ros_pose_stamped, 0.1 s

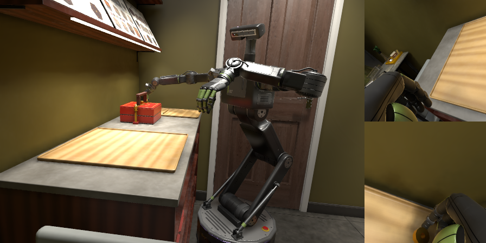R 390 -798 902, 0 0 -100, 58 -81 0, 12, tips 15 29 124, 15 67 125, 6 44 67, -10 42 60, -21 40 55. L 503 293 1048, 20 5 -98, -95 -22 -21, 24, tips 15 -27 124, 21 -66 125, 4 -67 126, -12 -66 122, -27 -69 109. Base. Camera 1006 1049 1196, -46 -86 -22, -89 46 4
right_pose: {position: {x: 0.3898, y: -0.7976, z: 0.9021}, orientation: {x: -0.952, y: -0.306, z: 0.000, w: 0.000}}
right_gripper: {position: 0.0115}
right_thumb: {thumb_x: 0.0148, thumb_y: 0.0288, thumb_z: 0.1243}
right_index: {index_x: 0.0151, index_y: 0.0670, index_z: 0.1254}
right_middle: {middle_x: 0.0064, middle_y: 0.0435, middle_z: 0.0673}
right_ring: {ring_x: -0.0104, ring_y: 0.0416, ring_z: 0.0604}
right_little: {little_x: -0.0214, little_y: 0.0402, little_z: 0.0546}
left_pose: {position: {x: 0.5026, y: 0.2929, z: 1.0483}, orientation: {x: -0.780, y: 0.617, z: -0.064, w: 0.083}}
left_gripper: {position: 0.0245}
left_thumb: {thumb_x: 0.0150, thumb_y: -0.0270, thumb_z: 0.1242}
left_index: {index_x: 0.0210, index_y: -0.0663, index_z: 0.1253}
left_middle: {middle_x: 0.0036, middle_y: -0.0665, middle_z: 0.1256}
left_ring: {ring_x: -0.0122, ring_y: -0.0663, ring_z: 0.1216}
left_little: {little_x: -0.0273, little_y: -0.0687, little_z: 0.1091}
base: {forward: 0.0000, left: 0.0000, turn_left: 0.000}

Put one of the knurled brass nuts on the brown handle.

right_pose: {position: {x: 0.3905, y: -0.7848, z: 0.9072}, orientation: {x: -0.949, y: -0.314, z: 0.001, w: 0.001}}
right_gripper: {position: 0.0000}
right_thumb: {thumb_x: 0.0155, thumb_y: 0.0339, thumb_z: 0.1232}
right_index: {index_x: 0.0155, index_y: 0.0621, index_z: 0.1243}
right_middle: {middle_x: 0.0063, middle_y: 0.0436, middle_z: 0.0670}
right_ring: {ring_x: -0.0106, ring_y: 0.0419, ring_z: 0.0604}
right_little: {little_x: -0.0206, little_y: 0.0400, little_z: 0.0544}
left_pose: {position: {x: 0.5026, y: 0.2928, z: 1.0484}, orientation: {x: -0.780, y: 0.617, z: -0.065, w: 0.082}}
left_gripper: {position: 0.0246}
left_thumb: {thumb_x: 0.0150, thumb_y: -0.0267, thumb_z: 0.1244}
left_index: {index_x: 0.0210, index_y: -0.0661, index_z: 0.1253}
left_ring: {ring_x: -0.0122, ring_y: -0.0665, ring_z: 0.1217}
left_little: {little_x: -0.0274, little_y: -0.0688, little_z: 0.1092}
